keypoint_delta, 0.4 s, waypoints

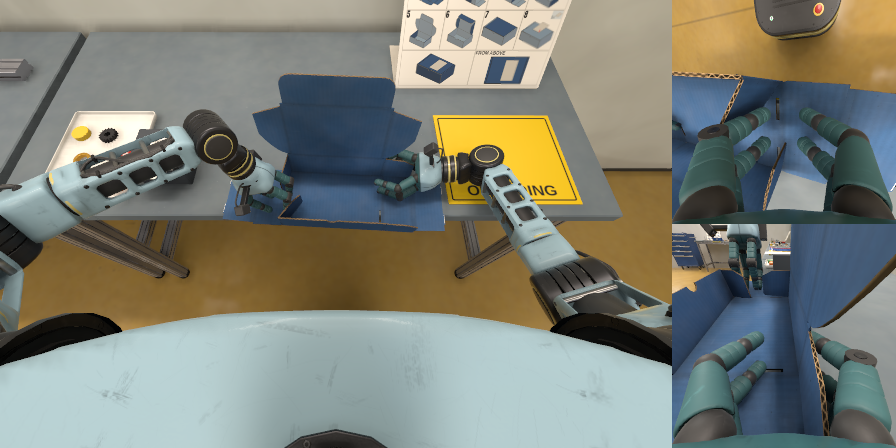R 110 569 380, -95 30 8, 8 -3 100, 40, tips 19 -28 131, 19 28 131, -19 28 132, -19 -29 131. L -132 567 312, 31 95 0, -95 31 6, 29, tips 19 23 131, 19 -22 131, -19 -23 131, -19 23 131. Base. Head 0 66. Camera 1419, 0 91 41, 100 0 0

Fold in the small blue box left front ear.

R500507498501504517499503487t500500500i500494500m500499500r500497500 L552500486470502497482510497t500499500i500498501m500500500r500500500 B500500500
